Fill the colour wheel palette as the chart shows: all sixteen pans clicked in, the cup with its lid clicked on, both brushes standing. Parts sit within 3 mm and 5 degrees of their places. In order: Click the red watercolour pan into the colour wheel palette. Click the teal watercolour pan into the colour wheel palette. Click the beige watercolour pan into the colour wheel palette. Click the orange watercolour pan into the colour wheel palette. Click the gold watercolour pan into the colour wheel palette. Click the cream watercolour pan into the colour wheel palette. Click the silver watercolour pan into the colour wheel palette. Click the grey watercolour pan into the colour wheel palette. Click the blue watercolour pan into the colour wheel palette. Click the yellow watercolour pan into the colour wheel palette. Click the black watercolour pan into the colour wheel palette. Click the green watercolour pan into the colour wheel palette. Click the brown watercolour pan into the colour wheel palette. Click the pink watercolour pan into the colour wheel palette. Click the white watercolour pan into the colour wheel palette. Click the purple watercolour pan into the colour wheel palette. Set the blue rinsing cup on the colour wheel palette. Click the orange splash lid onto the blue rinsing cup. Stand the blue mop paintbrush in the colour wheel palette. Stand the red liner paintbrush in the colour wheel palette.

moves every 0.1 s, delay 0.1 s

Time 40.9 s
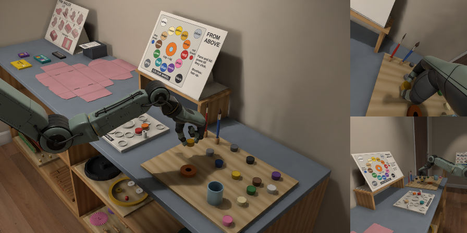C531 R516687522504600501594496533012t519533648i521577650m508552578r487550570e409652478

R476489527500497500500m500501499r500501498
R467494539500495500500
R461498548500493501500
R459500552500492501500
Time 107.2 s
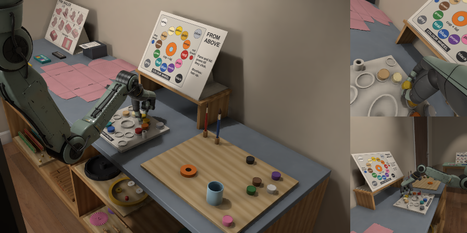C531 R464699587502600504543495590012t520535648i521578650m508554576r487551567e413670485

hold
hold
R501505500t501510498i501490498
R500503500t500501500i500500501
R500502500t500499500i500501500
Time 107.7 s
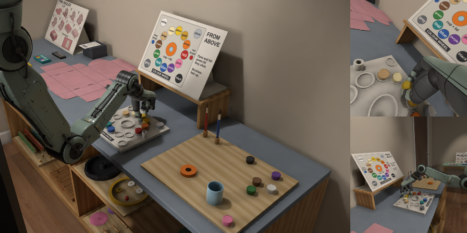C531 R464699587502600504543496590013t520534648i521579650m508554576r487551567e413670486

R500501500
Rt500499500i500501499
R500498500
R500487499t501497500i500502500
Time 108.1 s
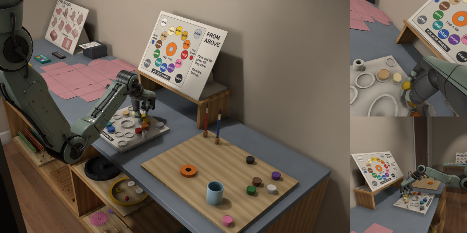C531 R464699587502600504543496590016t519533648i521580650m508554576r487551567e413670486

R501476497
R506470488500503500500t500496500i499503500m500499502r500499502
R514470477500506500500m500499506r500498506
R526478464500509500500m500498509r500497508
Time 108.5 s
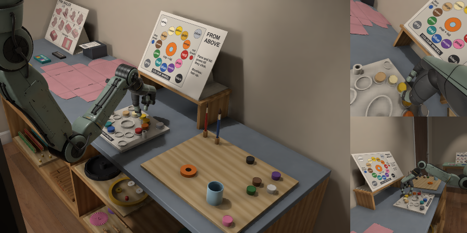C531 R465690584503600504545495589020t520529649i521583650m508554577r487551567e414669487

R536489453499512500500m500499509r500498508
R541497449499512501500m500500503r500499506
R543499451499510500500m500500503r500500504
R545498454499510500500m499500503
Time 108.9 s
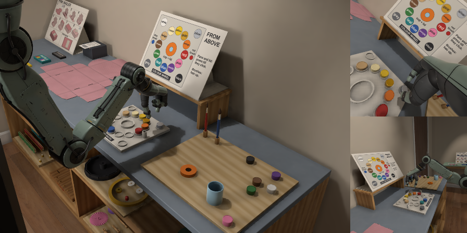C531 R480684566503600504558495581021t520528649i520584650m508552586r487548577e416670481

R547497455499510500500
R548497454499511500500m500501502r500500501
R548498454499511499500m500501501
R550498456499511499500
